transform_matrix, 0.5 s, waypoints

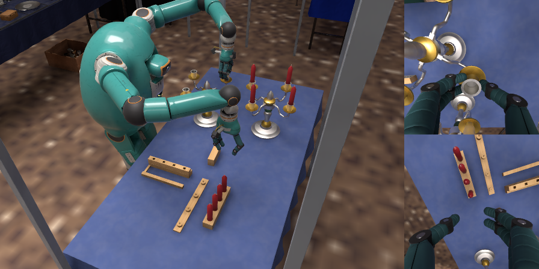R 497 -412 1011, 0 0 -100, -87 49 0, 43, tips 0 -31 145, 12 30 147, -12 30 146. L 444 139 984, -1 -2 -100, 35 93 -2, 21, tips 0 21 145, 12 -17 147, -12 -18 146. Base. Camera 550 -1329 1883, -12 74 -66, 99 14 -2
right matrix: -0.493 -0.870 0.003 0.497 -0.870 0.493 0.000 -0.412 -0.002 -0.003 -1.000 1.011; gripper: 0.043; thumb: 0.000 -0.031 0.145; index: 0.012 0.030 0.147; middle: -0.012 0.030 0.146
left matrix: -0.935 0.354 -0.005 0.444 0.354 0.935 -0.024 0.139 -0.004 -0.024 -1.000 0.984; gripper: 0.021; thumb: 0.000 0.021 0.145; index: 0.012 -0.017 0.147; middle: -0.012 -0.018 0.146
base: 0.000 0.000 0.000

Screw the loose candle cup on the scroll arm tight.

right matrix: -0.493 -0.870 0.003 0.498 -0.870 0.493 0.000 -0.412 -0.002 -0.003 -1.000 1.011; gripper: 0.044; thumb: 0.000 -0.030 0.145; index: 0.012 0.031 0.147
left matrix: -0.133 0.991 0.001 0.445 0.991 0.133 -0.024 0.137 -0.024 -0.003 -1.000 0.985; gripper: 0.004; thumb: 0.000 -0.008 0.130; index: 0.012 0.007 0.136; middle: -0.012 0.005 0.136
